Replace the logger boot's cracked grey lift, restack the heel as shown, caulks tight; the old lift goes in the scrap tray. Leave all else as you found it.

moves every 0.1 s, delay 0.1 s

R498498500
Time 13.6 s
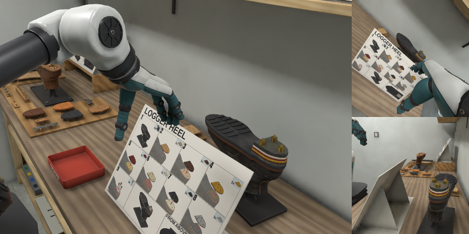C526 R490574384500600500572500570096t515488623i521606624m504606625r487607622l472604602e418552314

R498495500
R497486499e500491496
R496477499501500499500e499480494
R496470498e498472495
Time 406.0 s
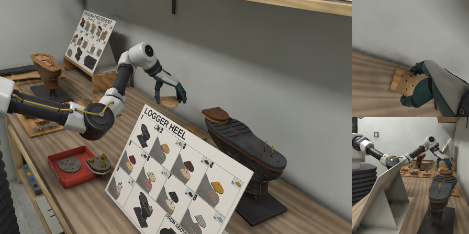C526 R500625538501600501596499528067t515509624i521592627m504590626r487606622l472604602e444616466

R498476499e495480505
R498477499e495480504
R499478499e495480504
R499479499e496480503
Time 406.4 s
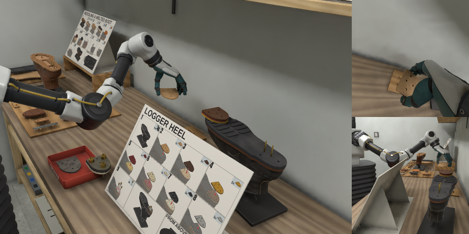C526 R500616538501600501596499528067t515509624i521592627m504590626r487606622l472604602e442608468

R499477500e496479503
R498478499e496479503
R499478499e497478502
R499478499e497478502
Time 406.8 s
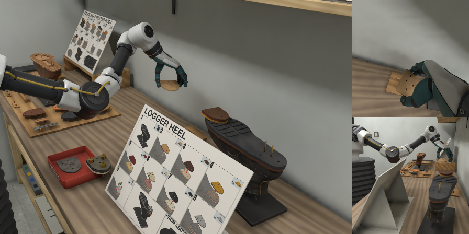C526 R500608538501600501596499528067t515509624i521592627m504590626r487606622l472604602e440599469

R499476499e497477503
R498477500e497478503
R498478500e497478502
R498481499e498479500
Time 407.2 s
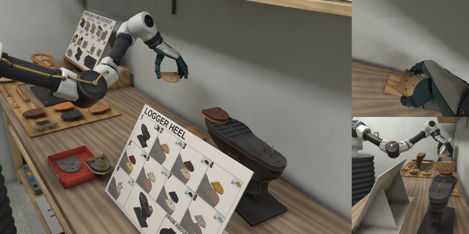C526 R500599538501600501596499528067t515509624i521592627m504590626r487606622l472604602e438590470

R499485499499500500500e498481498
hold
R499497499
hold
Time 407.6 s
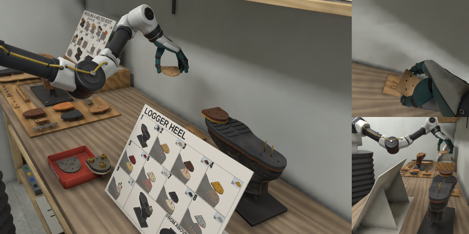C526 R500595538501600500596499528067t515509624i521592627m504590626r487606622l472604602e437583470

hold
hold
hold
hold
B498499500
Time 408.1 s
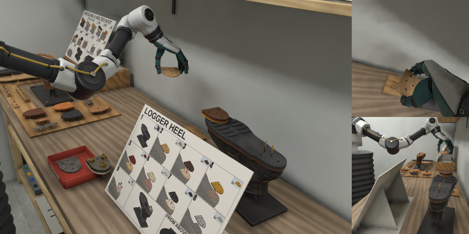C526 R500595538501600500596499528067t515509624i521592627m504590626r487606622l472604602e437584470

B496496500
B493493500
B489491500
B486489501
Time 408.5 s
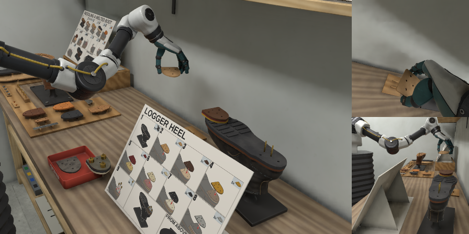C526 R501595537501600500596499528067t515509624i521592627m504590626r487606622l472604602e439583469

B483486501
B481484501
B478482501
B476480501
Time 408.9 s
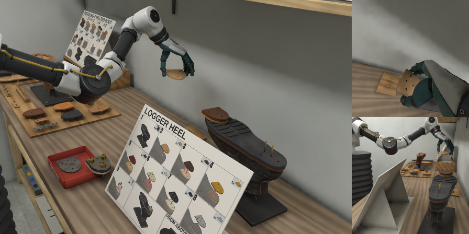C526 R506595530501600500596499528067t515509624i521592627m504590626r487606622l472604602e444583461

B474478501
B472476501
B469474501
B467473501
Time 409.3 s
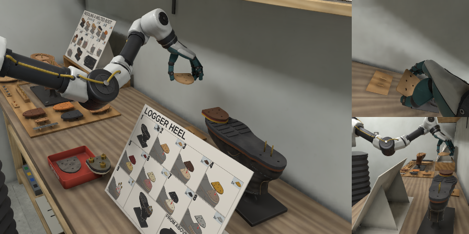C526 R514595519501600500596499528067t515509624i521592627m504590626r487606622l472604602e452583450

B466472501
B465471501
B464470501
B463469501
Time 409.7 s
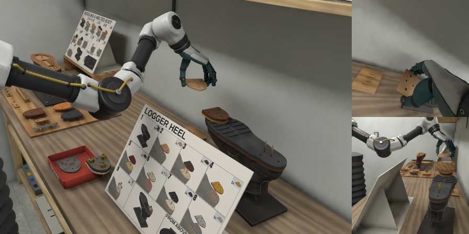C526 R524595504501600500596499528067t515509624i521592627m504590626r487606622l472604602e462583436

B463469501
B463469501
B462469501
B462468501
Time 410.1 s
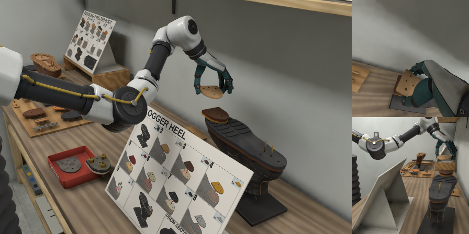C526 R536595488501600500596499529067t515509624i521592627m504590626r487606622l472604602e473583420

B463469501
B464470502
B465470502
B466471501
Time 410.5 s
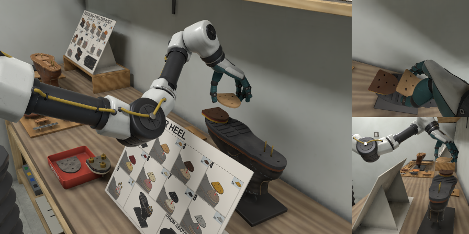C526 R547595472501600500596499529067t515509624i521592627m504590626r487606622l472604602e485584404

B467473501
B469475501
B471476501
B473477501
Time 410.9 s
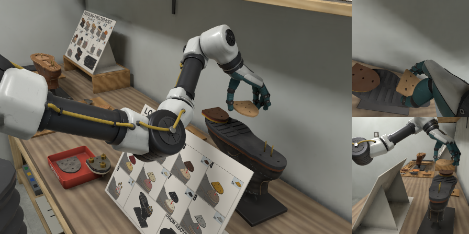C526 R557595458501600500596499529067t515509624i521592627m504590626r487606622l472604602e495584389

B476479501
B478482501
B480484500
B483486500
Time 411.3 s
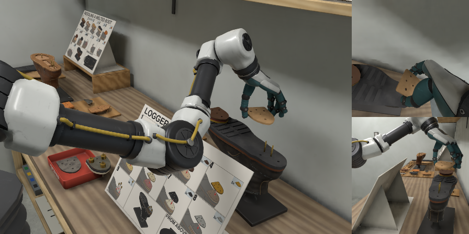C526 R565595447501600500595499530067t515509624i521592627m504590626r487606622l472604602e503584378

B486488500
B489491501
B492493501
B495496500
